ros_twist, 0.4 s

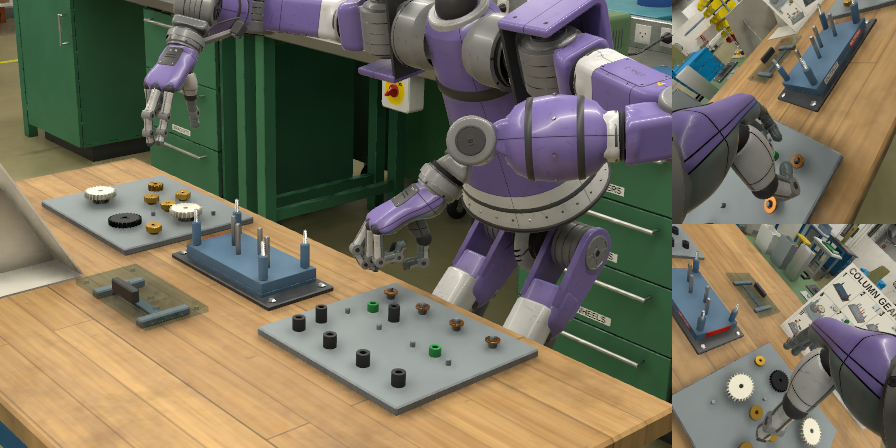R 476 -267 162, 1 0 -100, 90 43 0, 96, tips 15 -12 123, 24 106 124, 6 106 125, -10 41 66. L 424 224 52, 0 -1 -100, -87 50 -1, 19, tips 17 -24 106, 17 -70 108, 6 -44 74, -10 -40 66. Base. Camera 1408 1311 662, -59 -73 -34, -78 63 1

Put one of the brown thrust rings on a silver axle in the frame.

right_twist: {linear: {x: 0.000, y: 0.000, z: 0.000}, angular: {x: 0.00, y: 0.00, z: 0.00}}
right_gripper: {position: 0.096}
right_thumb: {thumb_x: 0.000, thumb_y: 0.000, thumb_z: 0.000}
right_index: {index_x: 0.000, index_y: 0.000, index_z: 0.000}
right_middle: {middle_x: 0.000, middle_y: 0.000, middle_z: 0.000}
right_ring: {ring_x: 0.000, ring_y: 0.000, ring_z: 0.000}
left_twist: {linear: {x: 0.001, y: 0.002, z: -0.048}, angular: {x: 0.00, y: 0.00, z: 0.00}}
left_gripper: {position: 0.019}
left_thumb: {thumb_x: 0.000, thumb_y: 0.000, thumb_z: 0.000}
left_index: {index_x: 0.000, index_y: 0.000, index_z: 0.000}
left_middle: {middle_x: 0.000, middle_y: 0.000, middle_z: 0.000}
left_ring: {ring_x: 0.000, ring_y: 0.000, ring_z: 0.000}
cmd_vel: {linear: {x: 0.000, y: 0.000}, angular: {z: 0.000}}
